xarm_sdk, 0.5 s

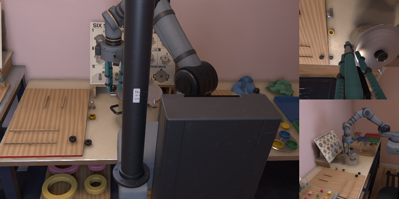R 559 207 184, 1 0 -100, 76 -65 0, 43. Base. Camera -600 219 864, 83 -12 -54, -11 -99 7
arm.set_servo_cartesian([558.8, 206.8, 183.7, 179.8, -0.4, 49.4])
arm.set_gripper_position(283)
base.move(0.0, 0.0, 0.0)

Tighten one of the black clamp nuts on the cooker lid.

arm.set_servo_cartesian([558.9, 206.9, 183.6, 179.8, -0.4, 49.3])
arm.set_gripper_position(2)
base.move(0.0, 0.2, 0.0)
